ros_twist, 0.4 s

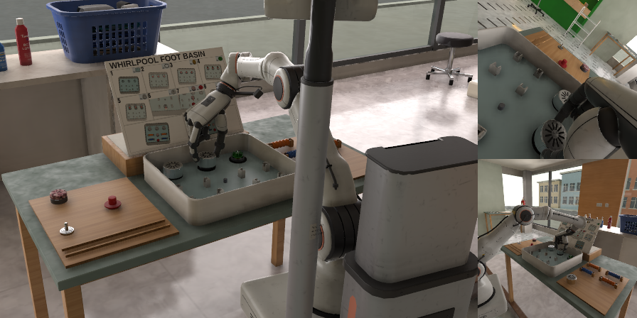R 672 106 58, -1 3 -100, -25 97 3, 32, tips 21 30 176, 22 102 178, 9 64 89, -14 61 79, -31 59 72. Base. Camera -795 582 754, 84 -34 -42, -36 -93 2

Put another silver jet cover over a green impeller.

twist: {linear: {x: -0.001, y: 0.002, z: -0.010}, angular: {x: 0.00, y: 0.00, z: -0.22}}
gripper: {position: 0.017}
thumb: {thumb_x: 0.000, thumb_y: 0.000, thumb_z: 0.000}
index: {index_x: 0.000, index_y: 0.000, index_z: 0.000}
middle: {middle_x: 0.000, middle_y: 0.000, middle_z: 0.000}
ring: {ring_x: 0.000, ring_y: 0.000, ring_z: 0.000}
little: {little_x: 0.000, little_y: 0.000, little_z: 0.000}
cmd_vel: {linear: {x: 0.000, y: 0.000}, angular: {z: 0.000}}
